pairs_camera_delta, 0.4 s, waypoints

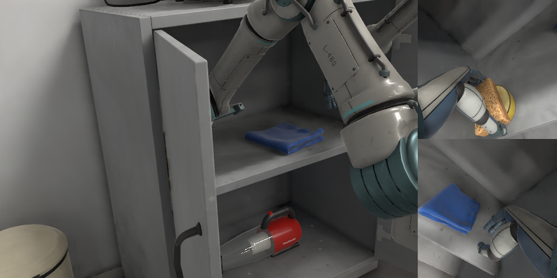R 362 -92 1238, 6 93 36, -46 -30 84, 30, tips 15 25 122, 21 70 123, 4 70 123, -12 70 120, -27 72 108. L -51 49 1069, -1 89 45, 62 36 -70, 93, tips 16 14 121, 21 -107 118, 4 -108 122, -13 -108 118, -28 -98 100. Camera 492, -7 -93 -36

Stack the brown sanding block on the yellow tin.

R: position x=-1 y=+0 z=+0 rotation rx=+0.0 ry=-0.5 rz=-0.2 grip=-1 thumb thumb_x=-1 thumb_y=+1 thumb_z=+0 index index_x=+0 index_y=+0 index_z=+0 middle middle_x=+0 middle_y=+0 middle_z=+0 ring ring_x=+0 ring_y=+0 ring_z=+0 little little_x=+0 little_y=+0 little_z=+0 | L: position x=+1 y=+14 z=+8 rotation rx=+0.1 ry=+0.2 rz=+0.2 grip=-2 thumb thumb_x=-5 thumb_y=-21 thumb_z=+2 index index_x=+0 index_y=+14 index_z=+4 middle middle_x=+1 middle_y=+8 middle_z=+1 ring ring_x=+0 ring_y=+7 ring_z=+3 little little_x=+0 little_y=+0 little_z=+0
